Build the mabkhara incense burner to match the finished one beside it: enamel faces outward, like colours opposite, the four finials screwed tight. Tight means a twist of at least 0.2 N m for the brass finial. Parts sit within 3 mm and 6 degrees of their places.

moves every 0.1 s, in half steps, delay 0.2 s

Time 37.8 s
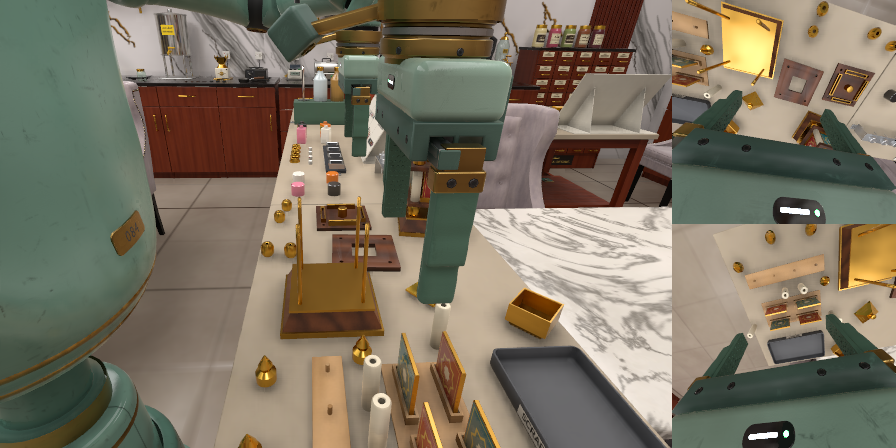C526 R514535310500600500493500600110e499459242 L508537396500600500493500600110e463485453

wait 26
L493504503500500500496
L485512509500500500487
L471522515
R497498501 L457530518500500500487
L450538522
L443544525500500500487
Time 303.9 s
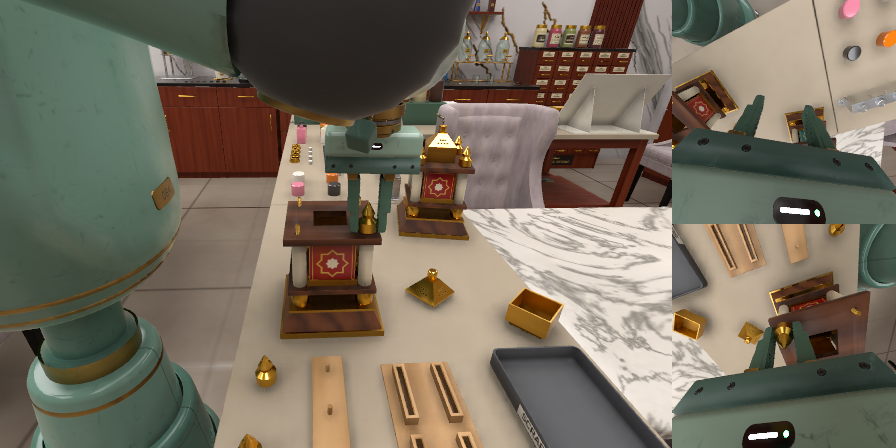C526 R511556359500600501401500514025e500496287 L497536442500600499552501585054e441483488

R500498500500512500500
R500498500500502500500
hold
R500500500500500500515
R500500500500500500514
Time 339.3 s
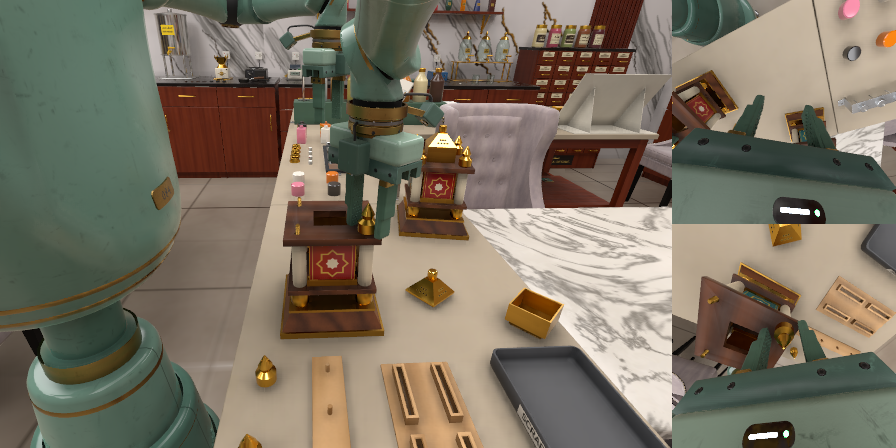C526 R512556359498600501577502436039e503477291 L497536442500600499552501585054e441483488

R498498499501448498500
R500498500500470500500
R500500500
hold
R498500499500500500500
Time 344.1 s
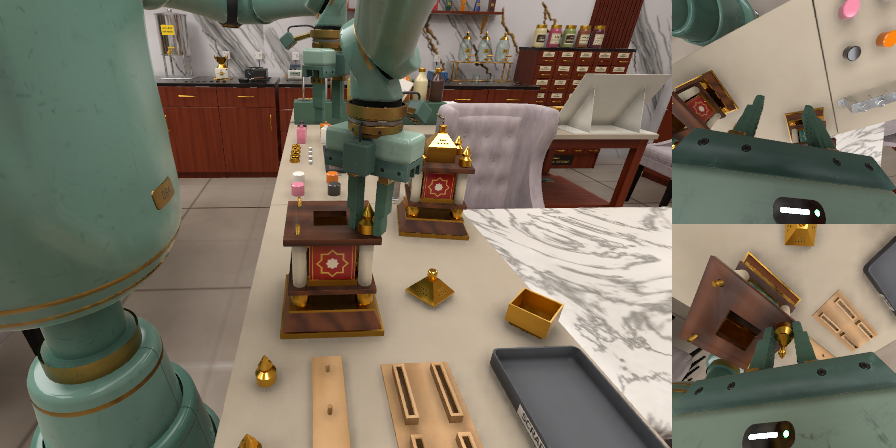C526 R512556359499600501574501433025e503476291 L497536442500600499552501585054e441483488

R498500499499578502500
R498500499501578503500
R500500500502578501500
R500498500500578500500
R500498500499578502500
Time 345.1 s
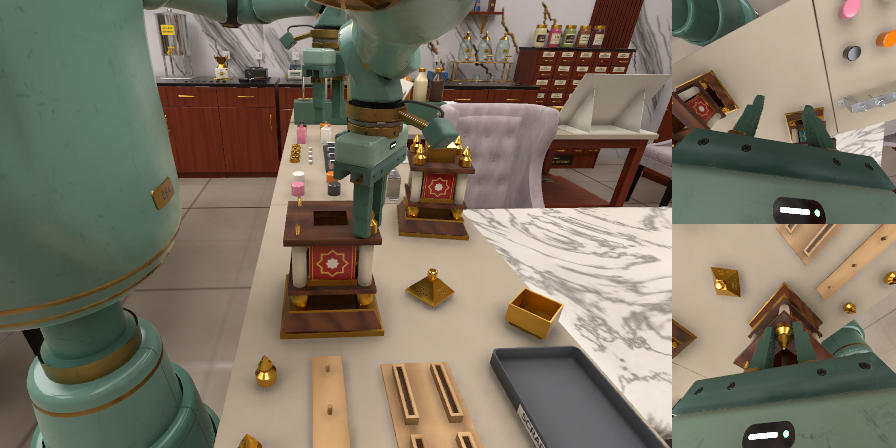C526 R512556359500600502439501421026e502486288 L497536442500600499552501585054e441483488

R499500502500554500500
R500500500500536500500
R500500500501526498500
R500500500501526498500
R500500500500526500500
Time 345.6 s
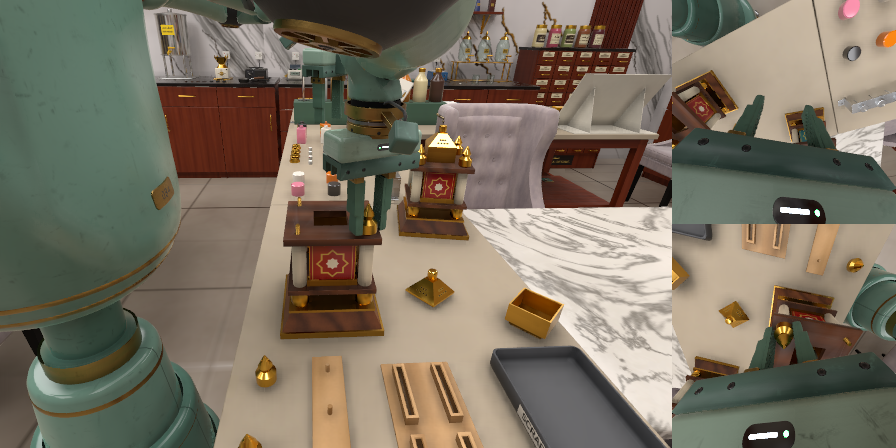C526 R512556359500600502409501458026e501489287 L497536442500600499552501585054e441483488

R500500500502526501500
R499500502502526501500
R500500500500526500500
R498498499500532500500
R498498499501552498500
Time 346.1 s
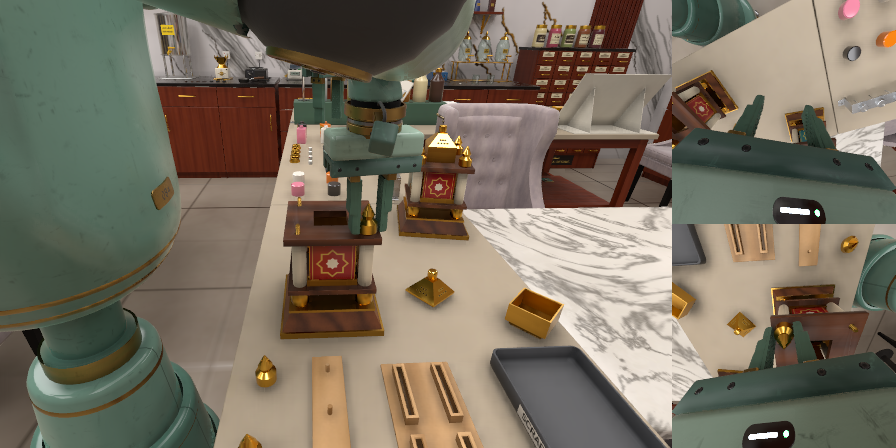C526 R512556359500600502402500481026e501491287 L497536442500600499552501585054e441483488

R498500499500570500500
R498500499499568502500
R500500500500540500500
R500500500500514500500
hold
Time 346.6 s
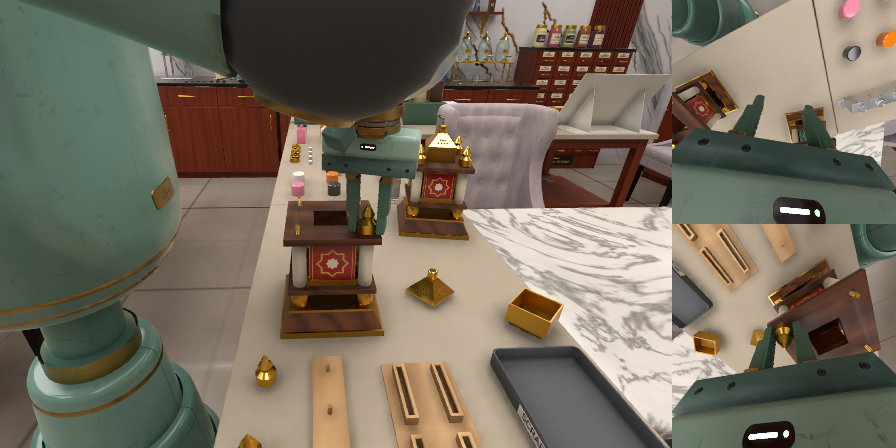C526 R511556359501600501405500530026e500495287 L497536442500600499552501585054e441483488

hold
R500500500500500500514
hold
hold
hold
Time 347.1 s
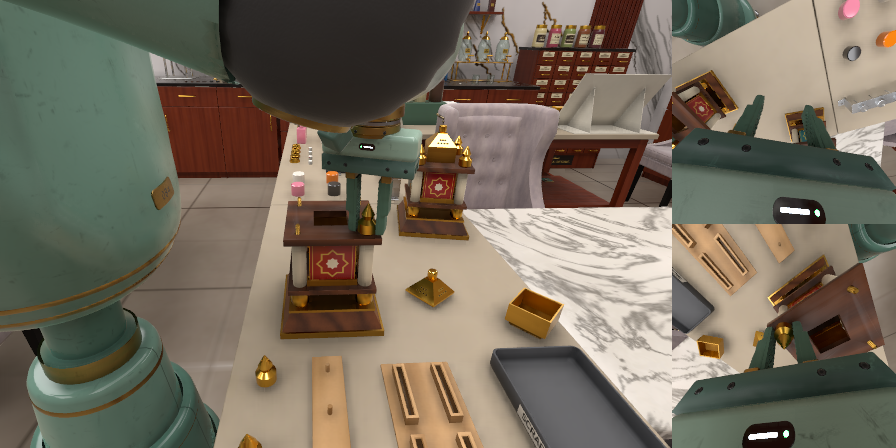C526 R511556359501600501405500532039e500495287 L497536442500600499552501585054e441483488

hold
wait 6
R498498499500494500500
R498498499500472500500
R500500500500450500500
R500500500501440498500
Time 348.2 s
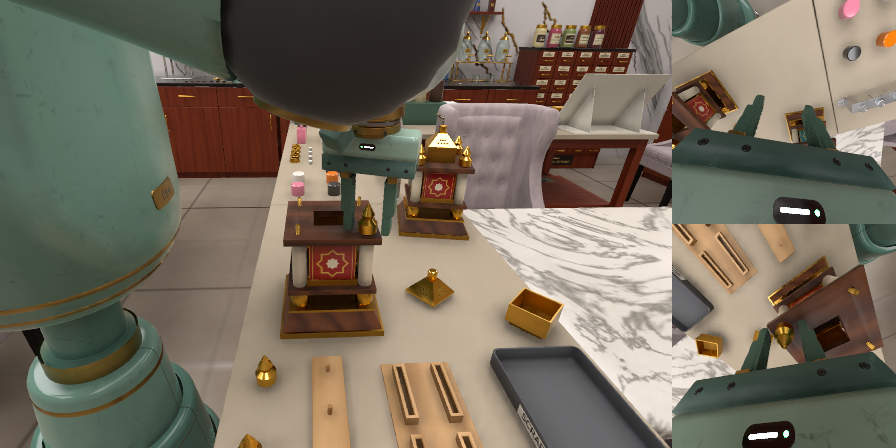C526 R511556359501600501403500522039e500495287 L497536442500600499552501585054e441483488

R497500501501440498500
R500498500500440500500
R500498500500440500500
R499498502500442500500
R497500501500440500500
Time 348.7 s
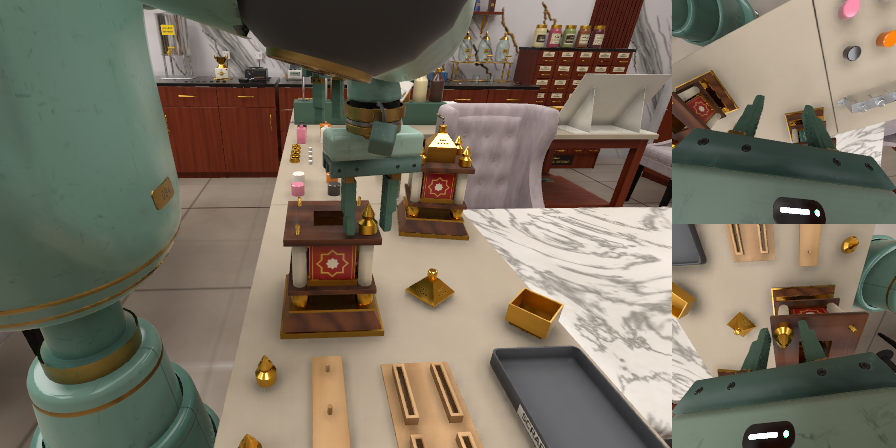C526 R512556359500600502406501465039e501490287 L497536442500600499552501585054e441483488

R498498499501440498500
R498498499501440498500
R500500500500442500500
R500500500500442500500
R500498500500440500500
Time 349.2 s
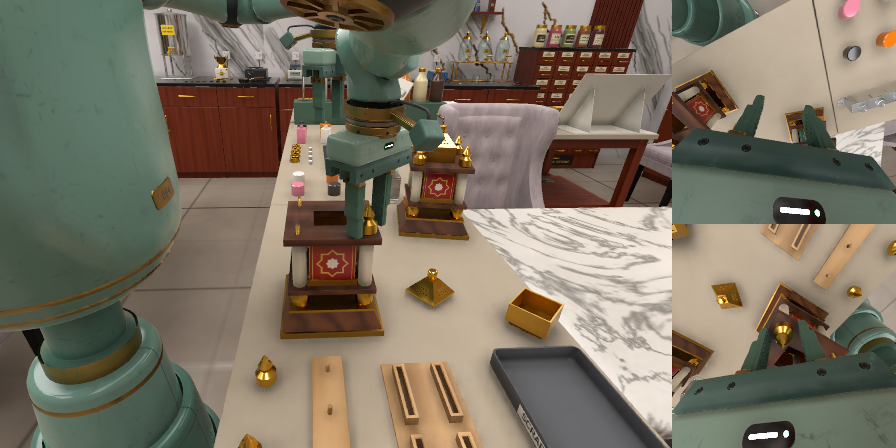C526 R511556359499600502441501420039e502486288 L497536442500600499552501585054e441483488

R498498499500440500500
R498498499501440498500
R500500500501440498500
R500500500500440500500
R500498500500440500500
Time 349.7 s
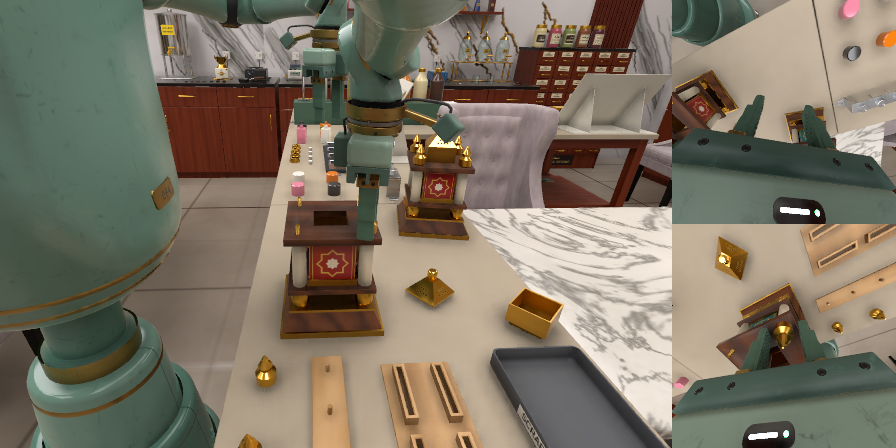C526 R512556359499600502494502400039e503482289 L497536442500600499552501585054e441483488

R500498500500440500500
R500498500501440498500
R498500499501442498500
R497500501500442500500
R498498499500440500500
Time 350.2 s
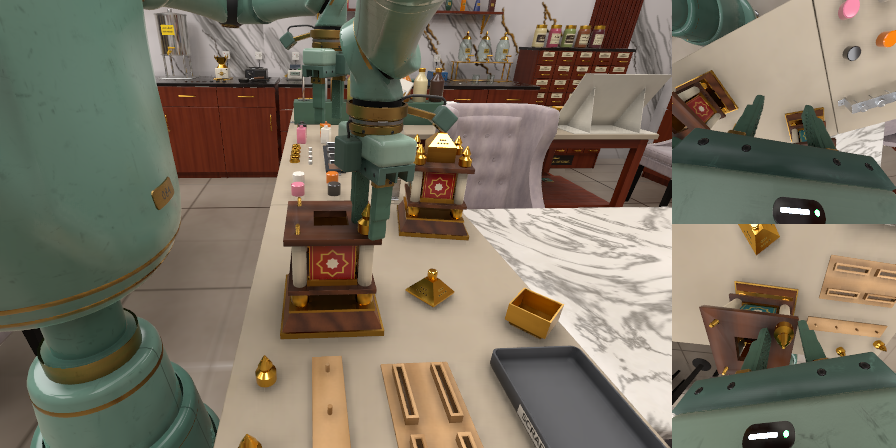C526 R512556359499600501551502414039e503478290 L497536442500600499552501585054e441483488

R500498500500440500500
R500500500500442500500
R501500498501440498500
R500498500501446498500
R498498499500468500500
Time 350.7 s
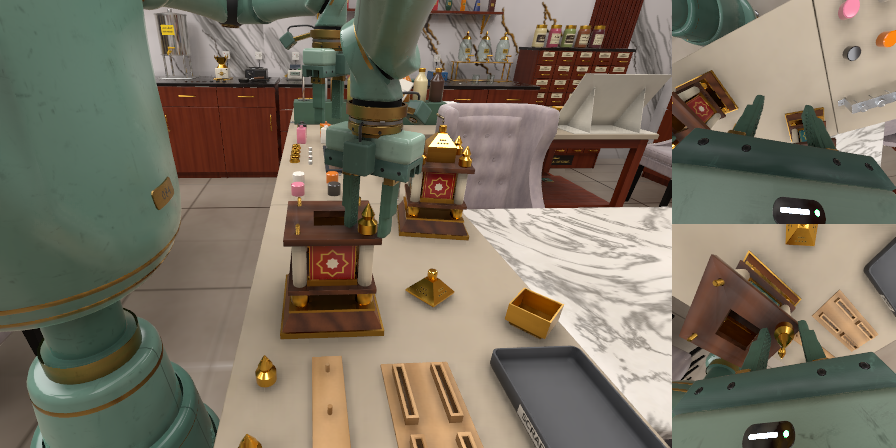C526 R512556359499600501590502456039e503475292 L497536442500600499552501585054e441483488

hold
hold
R500500500
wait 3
R500498500500500500497
R500498500500500500497
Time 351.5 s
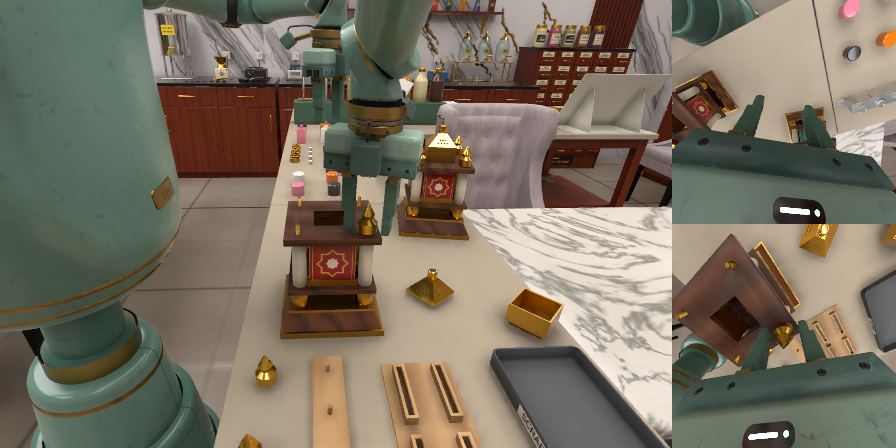C526 R512556359498600500595502469039e503474292 L497536442500600499552501585054e441483488

R498500499500500500497
R498500499
R498500499500500500497
hold
R500498500500500500497
